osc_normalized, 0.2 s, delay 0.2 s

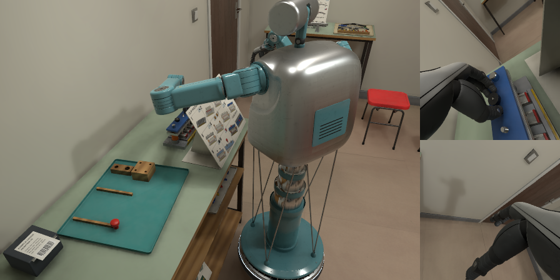R 515 -181 242, 0 0 -100, 100 0 0, 96, tips 15 -12 123, 21 106 124, 4 106 125. L 507 280 120, 0 0 -100, -82 58 0, 28, tips 15 -25 124, 24 -68 125, 6 -68 125. Base. Camera -795 865 898, 72 -40 -57, -50 -86 -3

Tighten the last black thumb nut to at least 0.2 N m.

[0.000, 0.000, 0.000, 0.000, 0.000, 0.000, -1.00, 0.000, 0.000, 0.000, 0.000, 0.000, 0.000, 0.000, 0.000, 0.000, 0.001, -0.006, -0.004, -0.001, 0.001, -0.041, 0.56, 0.000, -0.025, 0.000, 0.000, 0.024, 0.000, 0.000, 0.026, 0.000, 0.000, 0.000, 0.000]
